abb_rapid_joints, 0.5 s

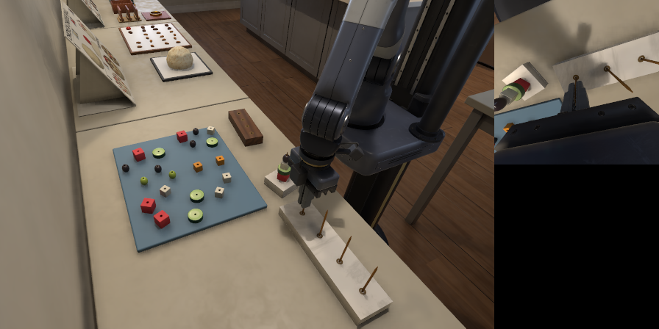R joints -33 38 106 0 36 33, 374 204 76, 0 0 -100, 1 100 0, 3. Torso joints 530. Base. Camera 714 554 590, -35 -66 -66, -90 43 5
MoveAbsJ [-32.9,38.4,105.9,0.1,35.9,33.2], vmax, fine, tool0;
g_MoveTo 2.9;
Set_torso [530.0];
Set_base [0.0,0.0,0.0];

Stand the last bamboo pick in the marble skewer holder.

MoveAbsJ [-32.9,38.4,105.9,0.0,35.8,33.3], vmax, fine, tool0;
g_MoveTo 18.9;
